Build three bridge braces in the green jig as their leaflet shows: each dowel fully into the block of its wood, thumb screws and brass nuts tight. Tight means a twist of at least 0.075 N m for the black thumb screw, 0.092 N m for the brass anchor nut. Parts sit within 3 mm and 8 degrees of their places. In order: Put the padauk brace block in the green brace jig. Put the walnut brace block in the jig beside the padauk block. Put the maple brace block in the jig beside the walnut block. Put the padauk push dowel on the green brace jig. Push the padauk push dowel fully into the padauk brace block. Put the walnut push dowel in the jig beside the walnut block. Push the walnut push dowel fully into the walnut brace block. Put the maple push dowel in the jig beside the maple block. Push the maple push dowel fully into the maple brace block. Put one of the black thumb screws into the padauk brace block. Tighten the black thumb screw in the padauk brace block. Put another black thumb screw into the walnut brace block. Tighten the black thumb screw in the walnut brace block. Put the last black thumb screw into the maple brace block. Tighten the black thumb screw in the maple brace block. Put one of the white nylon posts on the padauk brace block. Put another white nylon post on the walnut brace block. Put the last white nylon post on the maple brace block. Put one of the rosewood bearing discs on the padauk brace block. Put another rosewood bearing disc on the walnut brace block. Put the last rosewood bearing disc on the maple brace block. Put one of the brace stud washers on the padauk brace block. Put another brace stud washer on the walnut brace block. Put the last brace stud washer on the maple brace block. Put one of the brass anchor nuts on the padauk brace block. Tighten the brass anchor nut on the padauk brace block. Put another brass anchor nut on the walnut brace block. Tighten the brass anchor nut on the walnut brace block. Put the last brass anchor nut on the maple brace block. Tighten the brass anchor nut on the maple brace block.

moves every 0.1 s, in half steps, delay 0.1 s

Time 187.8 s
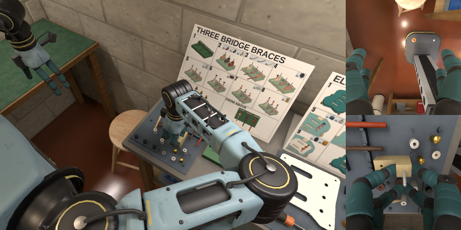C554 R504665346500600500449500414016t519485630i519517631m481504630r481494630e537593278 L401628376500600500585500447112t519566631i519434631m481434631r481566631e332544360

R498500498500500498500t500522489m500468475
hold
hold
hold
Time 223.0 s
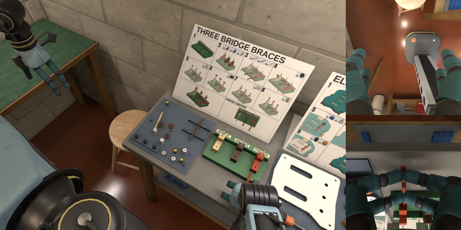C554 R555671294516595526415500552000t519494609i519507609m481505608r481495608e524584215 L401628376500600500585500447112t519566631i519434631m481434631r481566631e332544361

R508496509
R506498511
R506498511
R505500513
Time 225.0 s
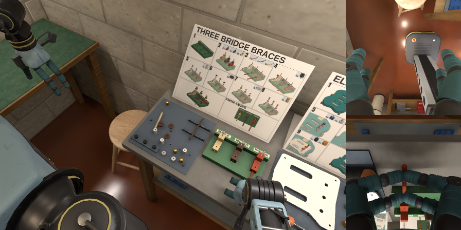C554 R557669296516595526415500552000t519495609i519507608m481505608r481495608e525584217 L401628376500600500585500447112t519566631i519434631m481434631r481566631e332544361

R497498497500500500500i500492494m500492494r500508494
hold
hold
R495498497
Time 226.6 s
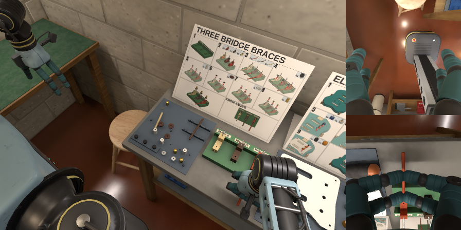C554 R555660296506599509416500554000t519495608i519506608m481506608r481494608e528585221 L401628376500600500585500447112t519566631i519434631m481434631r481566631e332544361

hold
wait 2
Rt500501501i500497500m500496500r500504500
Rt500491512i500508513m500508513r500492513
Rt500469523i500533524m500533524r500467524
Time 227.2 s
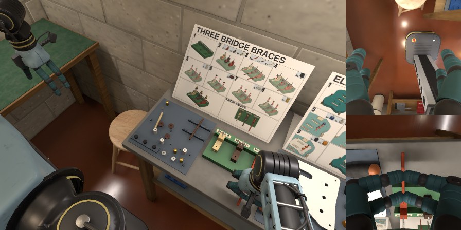C554 R555659296505600507416500554000t519495609i519506609m481506609r481494609e529585221 L401628376500600500585500447112t519566631i519434631m481434631r481566631e332544361

Rt500450521i500552521m500552521r500448521
Rt500450510i500550511m500551511r500449511
Ri500531501m500532501r500468501
Ri500515498m500517497r500483497
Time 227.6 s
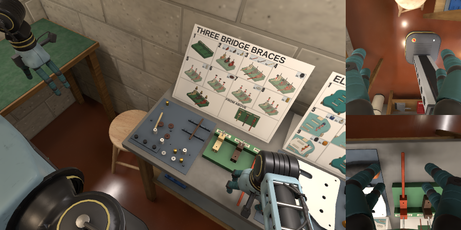C554 R555659296505600507416500554085t518448634i519549634m481549634r481451634e529585221 L401628376500600500585500447112t519566631i519434631m481434631r481566631e332544361

Ri500508499
Rt500498499i500505499
R498500498t500511499i500490499m500490499r500510499
R498502498
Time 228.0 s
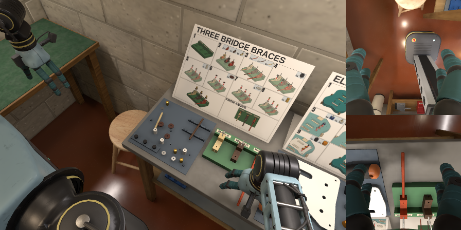C554 R555659296505600507416500554112t518435632i519566632m481565631r481435631e529585221 L401628376500600500585500447112t519566631i519434631m481434631r481566631e332544361

R498506498t500511499m500489499r500511499
R498512498t500511500i500490500m500489500r500511500
R500518500t500513500i500489500m500488500r500512500
R500522500t500513500i500488500m500488500r500512500
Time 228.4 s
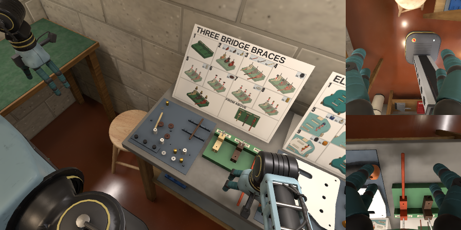C554 R555660296505600507416500554088t518449631i519553631m481552631r481448631e529585221 L401628376500600500585500447112t519566631i519434631m481434631r481566631e332544361

R498526498t500512500i500489500m500488500r500512500
R498530498t500512500i500489500m500488500r500512500
R498530498t500512500i500489500m500488500r500512500
R498530498502500498500t500512500i500489500m500488500r500512500
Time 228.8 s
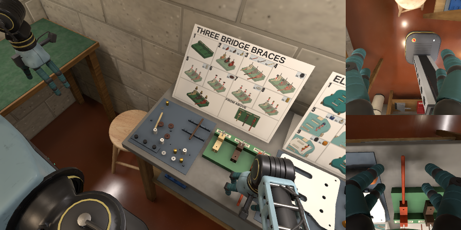C554 R555664296505600507416500554059t519465631i519540631m481538631r481462631e530585223 L401628376500600500585500447112t519566631i519434631m481434631r481566631e332544361

R498528498t500512500i500488500m500488500r500512500
R498526498t500512500i500488500m500488500r500512500
R500520500t500505500i500487500m500487500r500513500
R498516498t500505500i500488500m500494500r500506500
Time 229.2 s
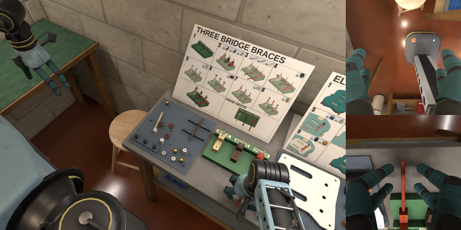C554 R555669296505600508416500555031t519480631i519527632m481524631r481476631e530586224 L401628376500600500585500447112t519566631i519434631m481434631r481566631e332544361

R498512498i500494500m500494500r500506500
Ri500497499m500497499r500503499
Rt500505498i500493497m500491497r500509497
Rt500501500i500498500m500499500r500501500
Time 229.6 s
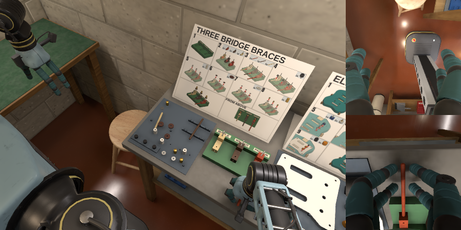C554 R555672296506600508416500554016t519484631i519517631m481516631r481484631e531586224 L401628376500600500585500447112t519566631i519434631m481434631r481566631e332544361

Rt500504500i500496500m500496500r500504500
Ri500497501m500498501r500502501
Rt500504501i500496501m500497501r500503501
Rt500504500i500496500m500496500r500504500
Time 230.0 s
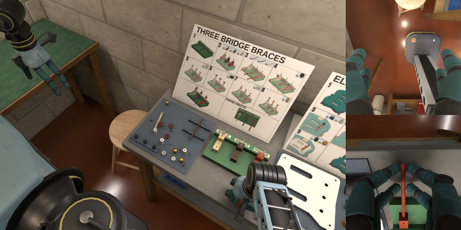C554 R555672296506600508416500554008t519488631i519512631m481512631r481488631e531586224 L401628376500600500585500447112t519566631i519434631m481434631r481566631e332544361

Rt500505500i500495500m500495500r500505500
Rt500502499i500497499m500498499r500502499
Rt500504498i500492497m500493497r500506497
Rt500507496i500487494m500489494r500511495
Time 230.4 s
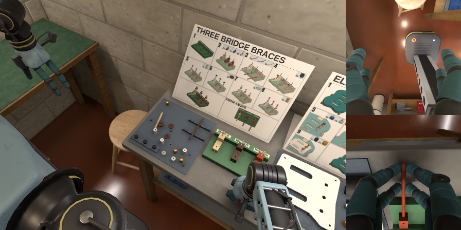C554 R555672296506600508416500554004t519491632i519511632m481510632r481490632e531586224 L401628376500600500585500447112t519566631i519434631m481434631r481566631e332544361

Rt500509496i500486493m500487494r500513494
hold
hold
hold
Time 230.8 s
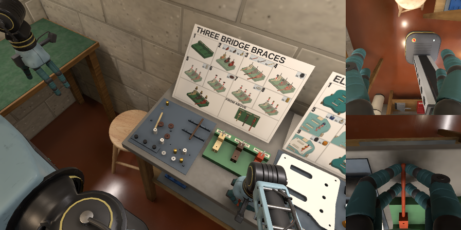C554 R555672296506600508416500554002t519491631i519509631m481509631r481491631e531586224 L401628376500600500585500447112t519566631i519434631m481434631r481566631e332544361

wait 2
R500498500
R500496502498498502500
R501494504497498505500
R501492504495498505500
R503490505493500506500
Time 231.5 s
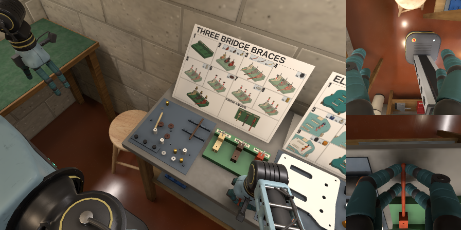C554 R555671296504600507416500554002t519491631i519509631m481509631r481491631e531586225 L401628376500600500585500447112t519566631i519434631m481434631r481566631e332544361

R503490505491500506500
R504490507491500504500
R506490509493498504500
R506492511495498503500
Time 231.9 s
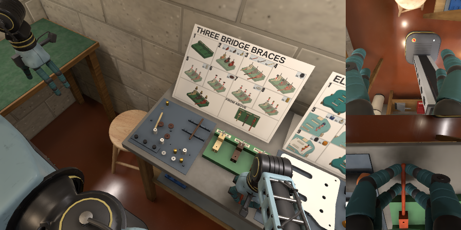C554 R556670297501600502416500554002t519491631i519509631m481509631r481491631e532587228 L401628376500600500585500447112t519566631i519434631m481434631r481566631e332544361

R506494511
R506498511498500500500
R506498511
R506498511
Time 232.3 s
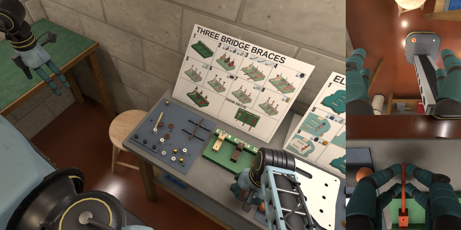C554 R557669299499600500415499553002t519491631i519509631m481509631r481491631e534588231 L401628376500600500585500447112t519566631i519434631m481434631r481566631e332544361

R505498513
R505498513
R507498513
R506498511
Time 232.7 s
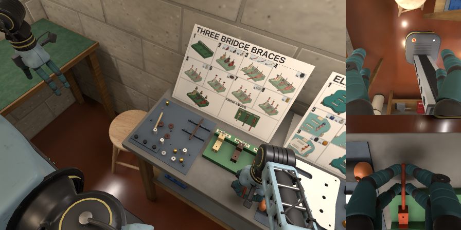C554 R559669301499600500415500553002t519491631i519509631m481509631r481491631e535588233 L401628376500600500585500447112t519566631i519434631m481434631r481566631e332544361

R506498511
R504498509
R504498509
R504498507
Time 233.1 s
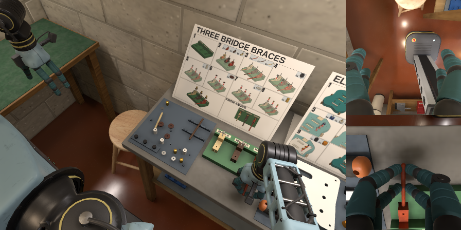C554 R560669303499600500415500553002t519491631i519509631m481509631r481491631e536589235 L401628376500600500585500447112t519566631i519434631m481434631r481566631e332544361

R504498507
R504498507
R503498505
R503498505
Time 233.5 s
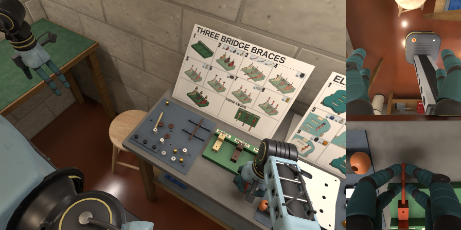C554 R561669304499600500415500553002t519491631i519509631m481509631r481491631e536589236 L401628376500600500585500447112t519566631i519434631m481434631r481566631e332544361

hold
R498500500
hold
hold
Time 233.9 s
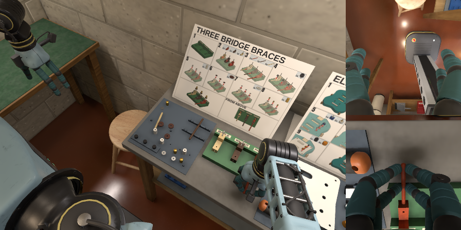C554 R561669304499600500415500553002t519491631i519509631m481509631r481491631e536589237 L401628376500600500585500447112t519566631i519434631m481434631r481566631e332544361

hold
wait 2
R500498500t500505498i500491497m500492497r500508497
Rt500501499i500498499m500498499r500502499
Rt500498500i500502500m500502500r500498500
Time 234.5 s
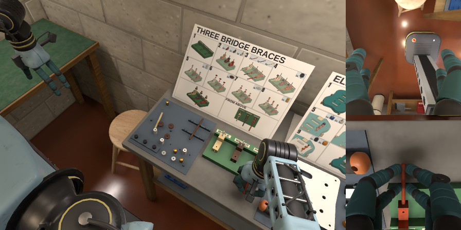C554 R561669304500600500415500553003t519491631i519510631m481509631r481491631e536589236 L401628376500600500585500447112t519566631i519434631m481434631r481566631e332544361

Rt500497500i500504500m500504500r500496500
Rt500496500i500504500m500504500r500496500
hold
hold
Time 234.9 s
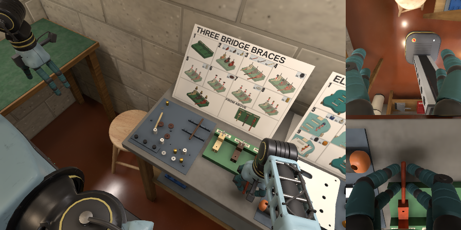C554 R561669305500600500415500553010t519487631i519513631m481513631r481487631e536589236 L401628376500600500585500447112t519566631i519434631m481434631r481566631e332544361

Rt500499500m500501500r500499500
R498496498t500499500
R498486498
R495474503
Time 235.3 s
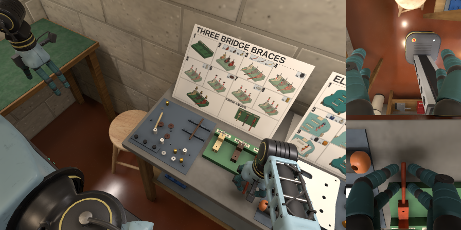C554 R561669304500600500415500553013t519485631i519515631m481514631r481486631e536589236 L401628376500600500585500447112t519566631i519434631m481434631r481566631e332544361

R483460518
R465452538
R443452568
R424460592
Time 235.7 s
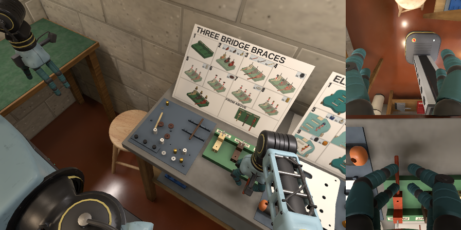C554 R558663308500600500415500553013t519485631i519515631m481515631r481485631e536588236 L401628376500600500585500447112t519566631i519434631m481434631r481566631e332544361

R412470611
R403480619
R400486622e512512614
R399492620e505508620
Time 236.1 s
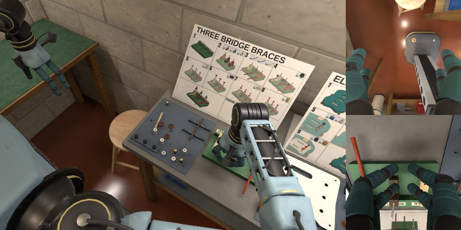C554 R544658326500600500415500553013t519485631i519515631m481515631r481485631e539590249 L401628376500600500585500447112t519566631i519434631m481434631r481566631e332544361

R401500618502500500500
R408508612
R419516597
R434522576
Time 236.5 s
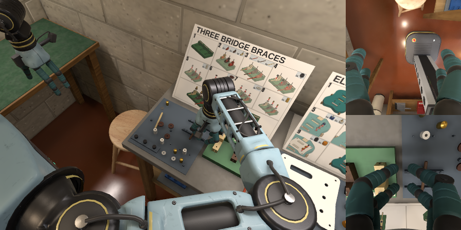C554 R528659346500600499415500553013t519485631i519515631m481515631r481485631e539592268 L401628376500600500585500447112t519566631i519434631m481434631r481566631e332544361

R457526546
R478526523
R491518506
R498510500
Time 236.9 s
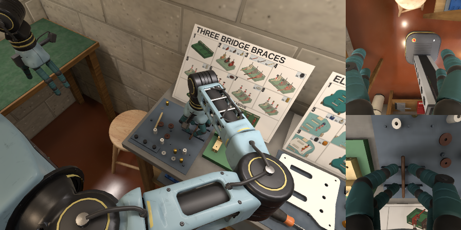C554 R522663354500600500415500553013t519485631i519515631m481515631r481485631e537595279 L401628376500600500585500447112t519566631i519434631m481434631r481566631e332544360

hold
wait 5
R502498498
hold
hold
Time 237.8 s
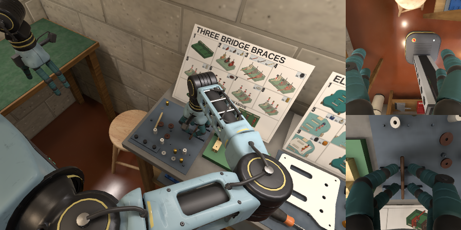C554 R522664354500600500415500553013t519485631i519515631m481515631r481485631e536596280 L401628376500600500585500447112t519566631i519434631m481434631r481566631e332544361

hold
R499506496
R499514496
R499524496
R499530496
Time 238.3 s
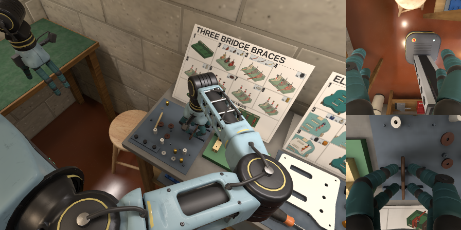C554 R522665354500600500415500553013t519485631i519515631m481515631r481485631e536596279 L401628376500600500585500447112t519566631i519434631m481434631r481566631e332544361

R500530498
R500526498
R500520498
R499514496
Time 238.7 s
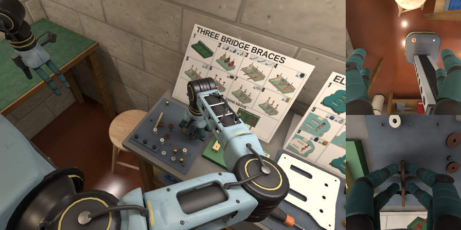C554 R522669354500600500415500553013t519485631i519515631m481515631r481485631e536598280 L401628376500600500585500447112t519566631i519434631m481434631r481566631e332544361

hold
hold
hold
Rt500505500i500494500m500495500r500505500
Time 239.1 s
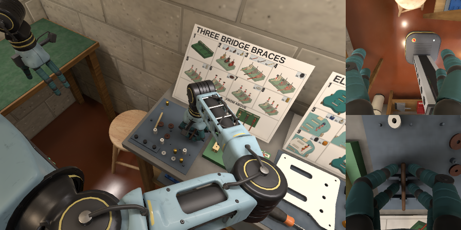C554 R522671353500600500415500553013t519485631i519515631m481515631r481485631e536599280 L401628376500600500585500447112t519566631i519434631m481434631r481566631e332544361

hold
Ri500494500r500505500
Rt500505500i500494500m500495500r500505500
Rt500501500i500497499m500498500r500502500
